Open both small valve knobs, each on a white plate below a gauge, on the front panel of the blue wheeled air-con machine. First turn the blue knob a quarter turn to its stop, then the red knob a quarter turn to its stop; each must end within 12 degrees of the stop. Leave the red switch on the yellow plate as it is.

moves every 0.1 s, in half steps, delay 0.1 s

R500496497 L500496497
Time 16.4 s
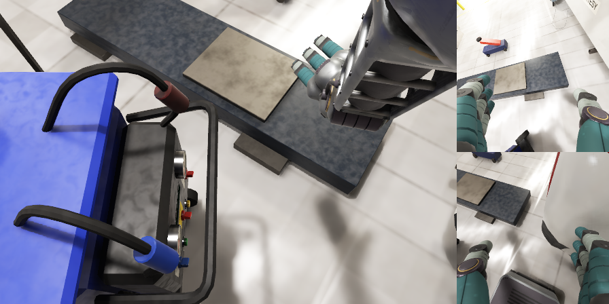C563 R702688284510580559598504478202t500381732i537616735m500616735r463616735e771543206 L569654371527572564572529437202t500620732i537383734m500383734r463383734e528494262

R501502498 L500500497
R501516498e499522502 L500514497e500524506
R501534498e499540502 L501532498e500542506
R500548497e499554502 L503548497e499556507
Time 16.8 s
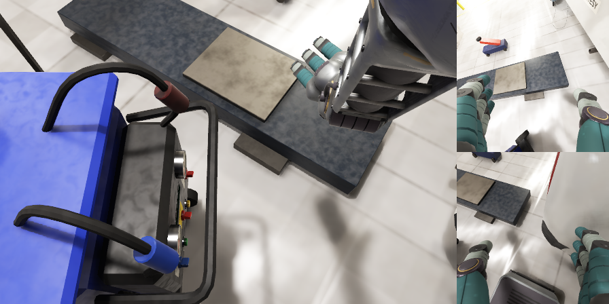C563 R702691284510580558598504478202t500381732i537616735m500616735r463616735e770544206 L569656371527572564572529437202t500620732i537383734m500383734r463383734e527495263

R500548497e499554504 L501548498e501556508
R500546497e499552504 L500544497e499552507
R500538497e499546502 L500538497e499548504
R500526497e498532499 L500524497e503536497
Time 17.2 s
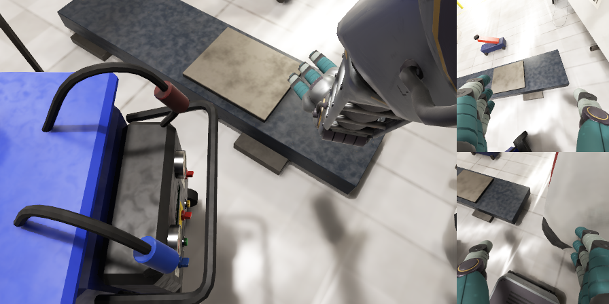C563 R702701284510580559598504478202t500381732i537616735m500616735r463616735e770555206 L569667371527572564572529437202t500620732i537383734m500383734r463383734e527506263

Le503522497
hold
hold
hold
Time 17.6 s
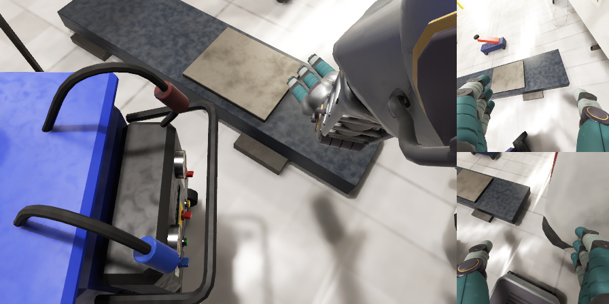C563 R702704284510580559598504478202t500381732i537616735m500616735r463616735e771559206 L569669371527572564572529437202t500620732i537383734m500383734r463383734e528510262

hold
L498500490500498503500t500496500i500504500m500504500r500504500
L493504483502498507500t500490500i500510500m500510500r500510500
L488510471501496514500t500488500i500512500m500512500r500512500
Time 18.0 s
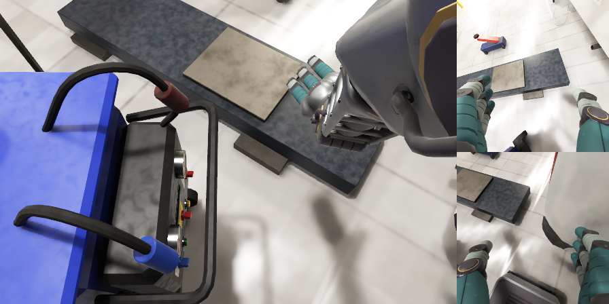C563 R702704284510580559598504478202t500381732i537616735m500616735r463616735e771559206 L569670370526572564572530437202t500617732i537386735m500386735r463386735e528509263

L479518460501492520500t500490500i500511500m500511500r500511500
L471524451502490528500t500492500i500511500m500511500r500511500e566484536
L463530442502488534500t500494500i500511500m500511500r500511500e561494537
L458536435500486537500t500494500i500511500m500511500r500511500e569502546
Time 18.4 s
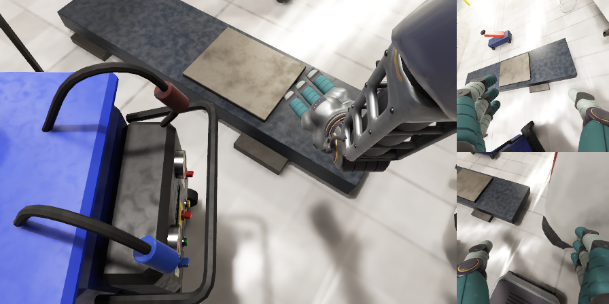C563 R702704284510580559598504478202t500381732i537616735m500616735r463616735e770559206 L564674363512574566569541441176t500605732i537401735m500401735r463401735e538506267

L458540429497484540500t500493500i500511500m500511500r500511500e578512557
L458540429496484541500t500492500i500511500m500511500r500511500e581524562
L456542428495484543500t500492499i500511500m500511500r500511500
L454542428495482543500t500491499i500511500m500511500r500511500
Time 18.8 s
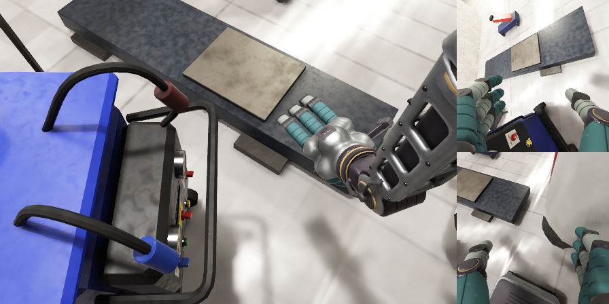C563 R702704284510580559598503478202t500381732i537616735m500616735r463616735e770559206 L554683349487574566562558447154t500597733i537415735m500415735r463415735e550507276

L454540428495482543500t500491499i500512500m500512500r500512500
L455542430493482542500t500490500i500512500m500512500r500512500
L455542430493482542500t500490500i500512500m500512500r500512500
L455542430493482542500t500489500i500512500m500512500r500512500
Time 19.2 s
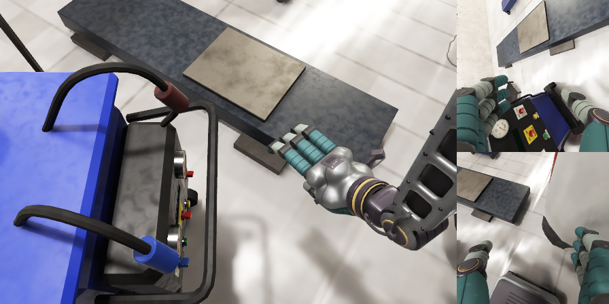C563 R702704284510580559598503478202t500381732i537616735m500616735r463616735e770559206 L544691335461569561549571450130t500586732i537429735m500429735r463429735e563519289

L455542430490482542500t500489500i500512500m500512500r500512500e577606561
L454542431490482542500t500489500i500512500m500512500r500512500e572612554
L454544431489480541500t500489500i500512500m500512500r500512500
L454544434490480539500t500489500i500512500m500512500r500512500
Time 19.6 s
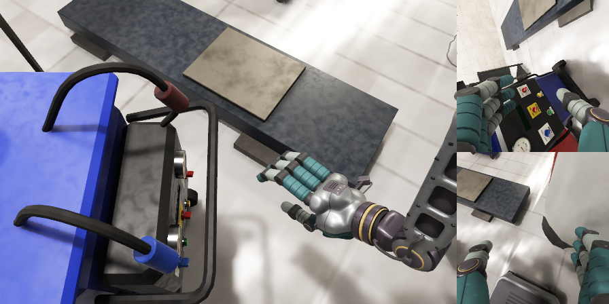C563 R702704284510580559598503478202t500381732i537616735m500616735r463616735e770559206 L534700321438559551534580450104t500574732i537443735m500443735r463443735e576538301

L454542434489480538500t500488500i500512500m500512500r500512500
L454542431487480536500t500488500i500512500m500512500r500512500
L451544431487480536500t500488500i500513500m500513500r500513500e537620516
L450544433486480535500t500488500i500512500m500512500r500512500e523622510
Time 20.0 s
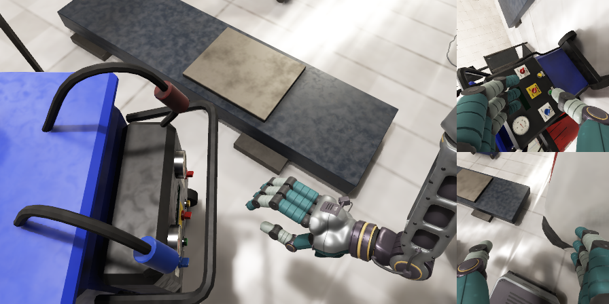C563 R702704284510580559598504478202t500381732i537616735m500616735r463616735e770559206 L523709308419544538520582447076t500561732i537457735m500457735r463457735e587561307

L448544434486480535500t500488500i500506500m500506500r500506500e517622502
L448542434484478534500t500488500i500504500m500504500r500504500e512620495
L447540436485478532500t500488500i500502500m500502500r500502500e499616489
L447542439485478529500t500488500e487610484
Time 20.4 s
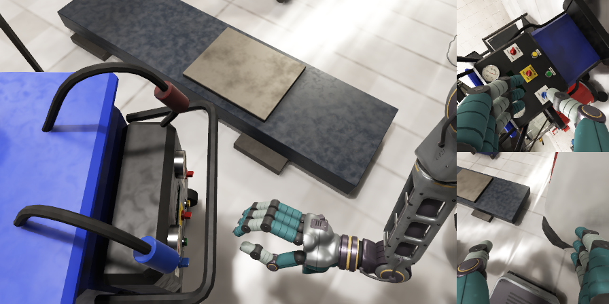C563 R702704284510580559598504478202t500381732i537616735m500616735r463616735e770559206 L512717294406525521508580440054t500548732i537466735m500466735r463466735e591585308

L446538443486478528500t500499500i500502500m500502500r500502500
L451532453488482524500t500494498i500504499m500504499r500504499
L455526461490484518500t500497500i500500499m500500499r500500499
L460518470491488513500t500495500i500499500m500499500r500499500
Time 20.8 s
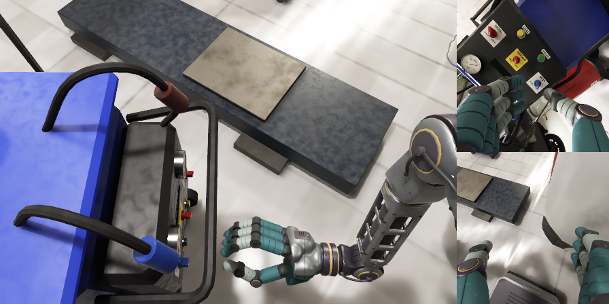C563 R702704284510580559598504478202t500381732i537616735m500616735r463616735e770559206 L502724283400507506502574433044t500541731i537469734m500469734r463469734e589607304

L466510478494490510500t500497501
L475506486495494506500t500498499i500501500m500501500r500501500
L484502494497496503500t500499500i500499500m500499500r500499500
L491498498t500498500
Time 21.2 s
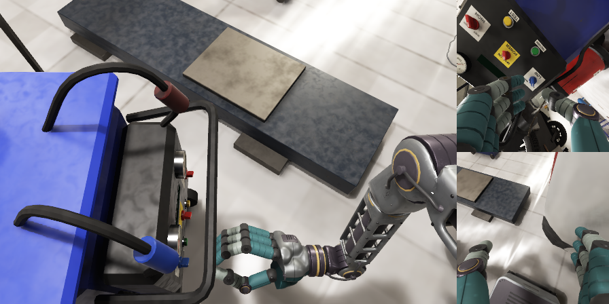C563 R702704284510580559598504478202t500381732i537616735m500616735r463616735e770559206 L495727279400499498501571430041t500537731i537468734m500468734r463468734e585617301

Li500499500m500499500r500499500
hold
hold
hold
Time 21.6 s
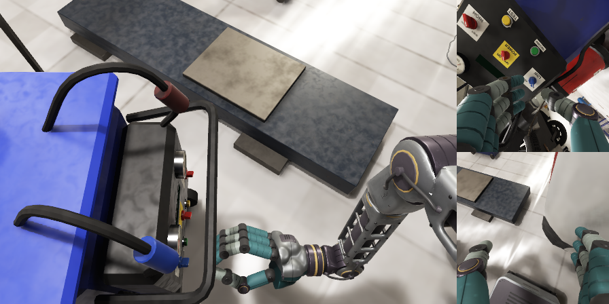C563 R702704284510580559598504478202t500381732i537616735m500616735r463616735e770559206 L494727279400499498501571430040t500535732i537467734m500467734r463467734e584617300

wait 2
L503492497
hold
L500494497
hold
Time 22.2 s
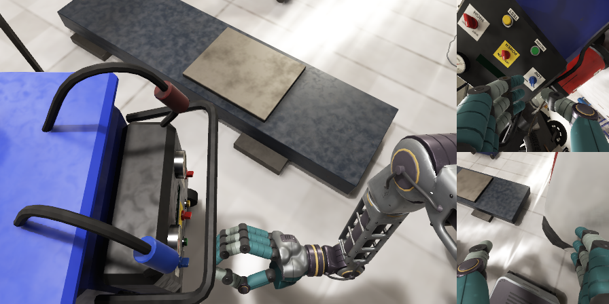C563 R702704284510580559598504478202t500381732i537616735m500616735r463616735e770559206 L495726279400500498501571430040t500535732i537467734m500467734r463467734e584617301

hold
L481496497t500496500i500503500m500503500r500503500
L460496497t500495500i500505500m500505500r500505500
L437496496
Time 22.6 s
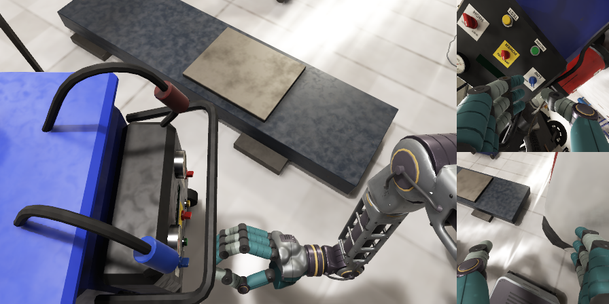C563 R702704284510580559598504478202t500381732i537616735m500616735r463616735e770559206 L493726279400500498501571430039t500535732i537467734m500467734r463467734e584617300

L432498496498500499500t500496500i500504500m500504500r500505500
L437496496i500501500m500501500r500501500
L450496497t500492498i500503499m500503499r500503499
L470496498t500499500i500501500m500501500r500501500
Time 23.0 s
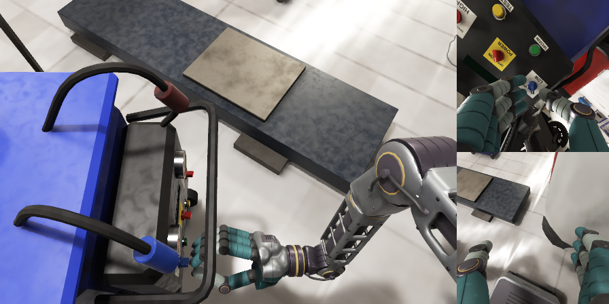C563 R702704284510580559598504478202t500381732i537616735m500616735r463616735e770559206 L480726278400499498501570429029t500529732i537472734m500472734r463473734e577617299

L480496499t500495498i500503499m500503499r500503499
Lt500502501i500501501m500501501r500500501
Lt500499500i500500501m500501500r500500501
Lt500503502i500500501m500500501
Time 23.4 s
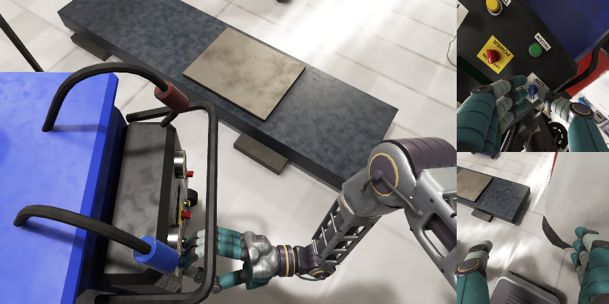C563 R702704284510580559598504478202t500381732i537616735m500616735r463616735e770559206 L475726278400500498501570429023t500526731i537474734m500474734r463475734e574617299

Lt500499501i500502500m500502500r500502500
Lt500497501i500506500m500504500r500506500
Lt500495500m500505500
L500496497t500495500i500505500m500505500r500505500
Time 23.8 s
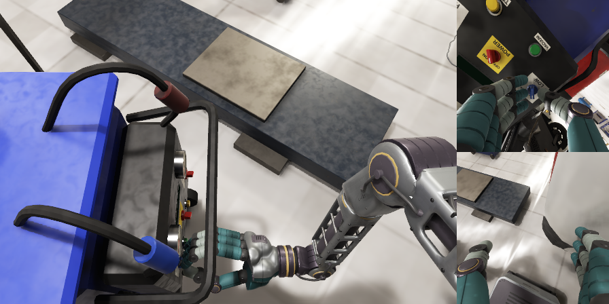C563 R702704284510580559598504478202t500381732i537616735m500616735r463616735e770559206 L475726278400500498501570429021t500525732i537477735m500477734r463477735e575617299

Lt500495500i500506500m500505500r500506500
Lt500495500i500506500m500505500r500506500
Lt500495500i500506500m500500499r500506500
Lt500495500i500506500m500500499r500506500
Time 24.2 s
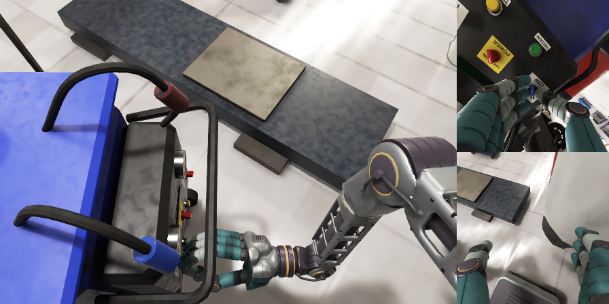C563 R702704284510580559598504478202t500381732i537616735m500616735r463616735e770559206 L475726278400500498501570429011t500520732i537484735m500480735r463484735e575617299

Lt500495500i500506500r500506500
Lt500499500i500501500r500501500
Lt500492496i500503498m500506498r500503498
Lt500484492i500506496m500511497r500506496
L500496500497500500500t500478489i500510495m500514495r500510495
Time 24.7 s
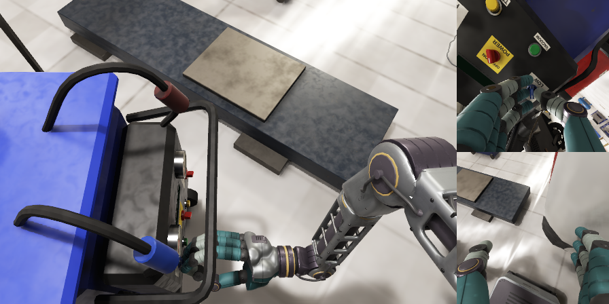C563 R702704284510580559598504478202t500381732i537616735m500616735r463616735e770559206 L475726278400500498501570429010t500517732i537489734m500479734r463489735e575617299

L500496500482500500500
L502494501460500500500m500516494
L502494501432500499500t500481491m500517494e504500501
L503494503409500498500m500518494r500501500
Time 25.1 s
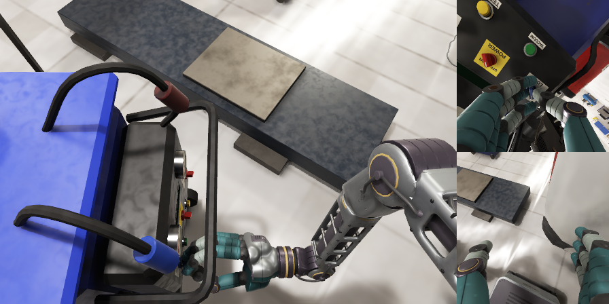C563 R702704284510580559598504478202t500381732i537616735m500616735r463616735e770559206 L475727278400499498501560420008t500514731i537498730m500478735r463498730e575618299

L503494503398500499500i500501500r500501500
L502496504398498499500
L502498504401498499500i500501500r500501500
L502498504403498499500m500519493
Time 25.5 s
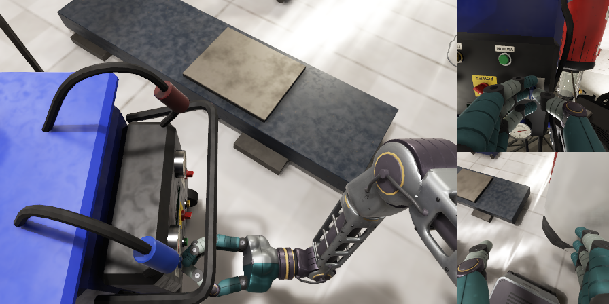C563 R702704284510580559598504478202t500381732i537616735m500616735r463616735e770559206 L475726278400499499501496400008t500513731i537499730m500478735r463499730e577618299

L503500503416498499500
L503500503431498501500
L503502503448498500500
L503502503463498500500
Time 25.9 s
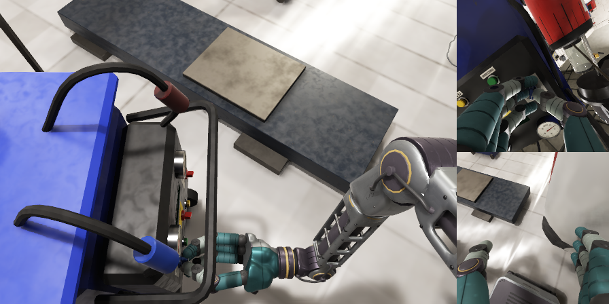C563 R702704284510580559598504478202t500381732i537616735m500616735r463616735e770559206 L475726278400499499501439421008t500514731i537499730m500478735r463499730e580618300

L502502501482498500500
hold
hold
Lt500485493m500515494
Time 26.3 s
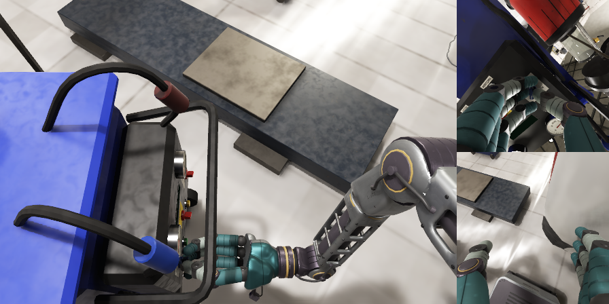C563 R702704284510580559598504478202t500381732i537616735m500616735r463616735e770559206 L475725278400499498502427432008t500514731i537499730m500478735r463500730e580618300

Lt500494498m500506498
Lt500501500m500499500
Lt500501500i500498500r500498500
L502502501t500501499i500497500m500497500r500497500
Lt500501499i500496500m500496500r500496500
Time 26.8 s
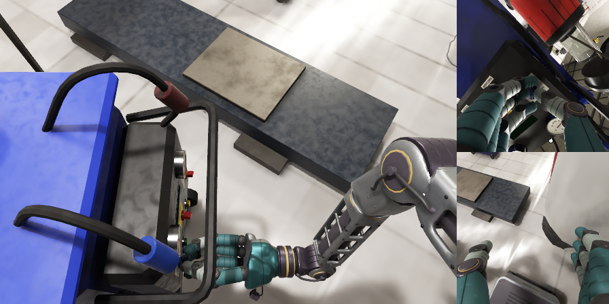C563 R702704284510580559598504478202t500381732i537616735m500616735r463616735e770559206 L475726278400499498502427432011t500517732i537499730m500478735r463499730e580618300

Lt500503499i500492501m500494500r500492501
Lt500505500i500487503m500497500r500487503
Lt500506500i500487504m500501500r500486504
Li500489503m500504499r500489503
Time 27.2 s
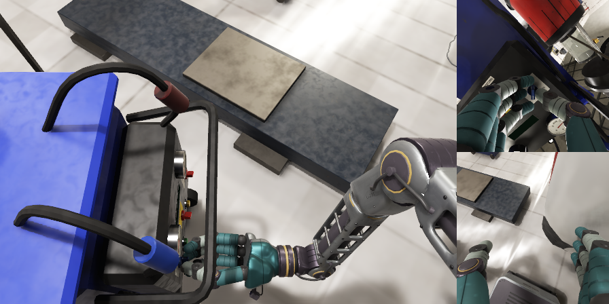C563 R702704284510580559598504478202t500381732i537616735m500616735r463616735e770559206 L475726278400499498502427432020t500521731i537489731m500473735r463489731e580618300

Li500492502m500503499r500492502
L505496497t500505500i500491501m500499499r500492501
L513496498r500493501
L525496498508500499500m500498500
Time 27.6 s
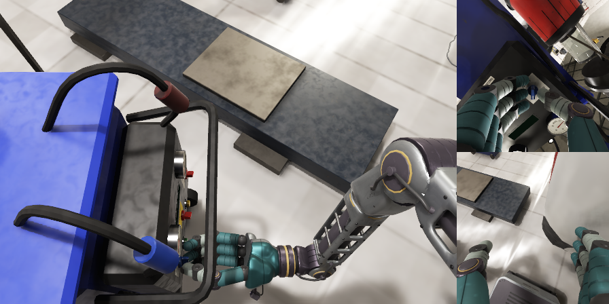C563 R702704284510580559598504478202t500381732i537616735m500616735r463616735e770559206 L476726278400499498502427432023t500526732i537477734m500475734r463478734e580618300

L535496499518500500500
L549496505528500501500
L559496511536500502500e521498503
L560496525540500500500
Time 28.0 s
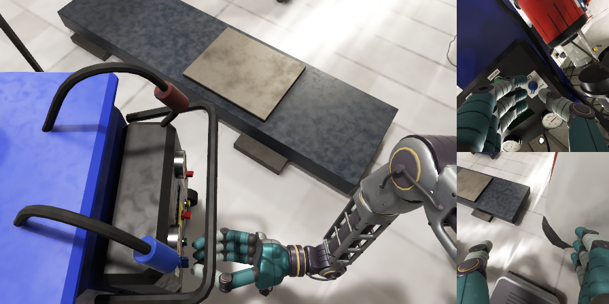C563 R702704284510580559598504478202t500381732i537616735m500616735r463616735e770559206 L484726279400500498501438422027t500529732i537475734m500474734r463474735e584617300

L553496543541500501500
L537498561541500501500
L524498571538498501500
L510496574538500501500
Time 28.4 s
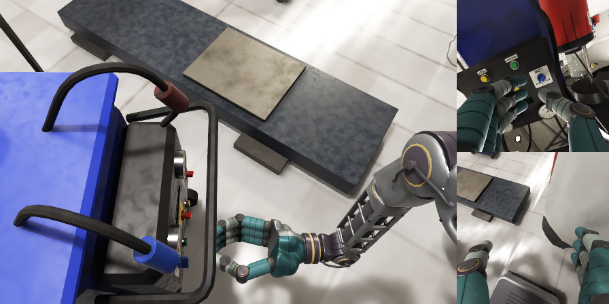C563 R702704284510580559598504478202t500381732i537616735m500616735r463616735e770559206 L493726289400500498502463407027t500529732i537475734m500474734r463474735e588616301

L506496576540500500500
L501498575540502500500
L500496577540504500500
L497496574540504500500
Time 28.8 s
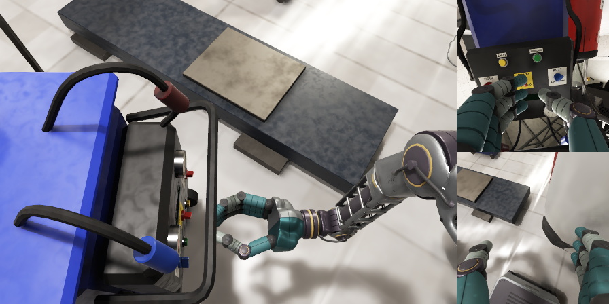C563 R702704284510580559598504478202t500381732i537616735m500616735r463616735e770559206 L494727305400499496504491401027t500529732i537475734m500474734r463474735e589616301

L496496575541504498500
L493496576541504498500
L494498574538504499500
L494498574538504499500
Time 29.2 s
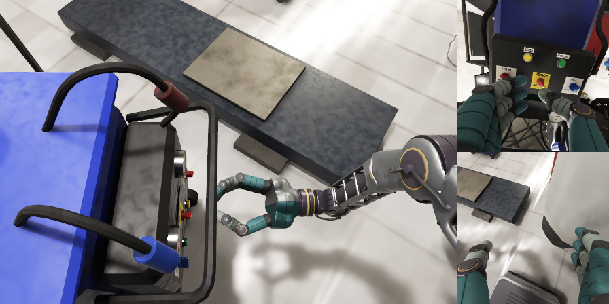C563 R702704284510580559598504478202t500381732i537616735m500616735r463616735e770559206 L493726321400499496503520402027t500529732i537475734m500474734r463474735e588618301

L493498573540504500500
L491496569541506498500
L490496560541506498500
L491496547540506500500
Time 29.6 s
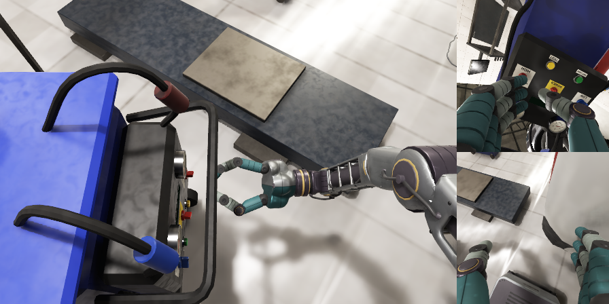C563 R702704284510580559598504478202t500381732i537616735m500616735r463616735e770559206 L491727336400499496503547412027t500529732i537475734m500474734r463474735e587623298

L488498535538504499500
L487498521533506499500
L488498511524506500500
L493498502511504499500
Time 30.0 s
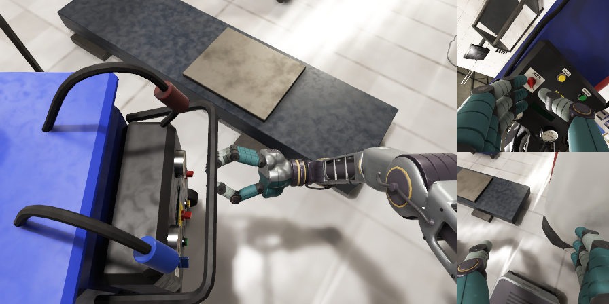C563 R702704284510580559598504478202t500381732i537616735m500616735r463616735e770559206 L489727343400499497502568427027t500529732i537475734m500474734r463474735e586627297

hold
L501494498
hold
hold
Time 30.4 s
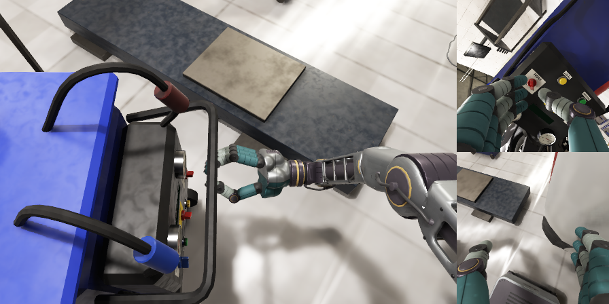C563 R702704284510580559598504478202t500381732i537616735m500616735r463616735e770559206 L488727344400500498501570429027t500529732i537475734m500474734r463474735e585626297

hold
hold
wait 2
L487494497
L471492496
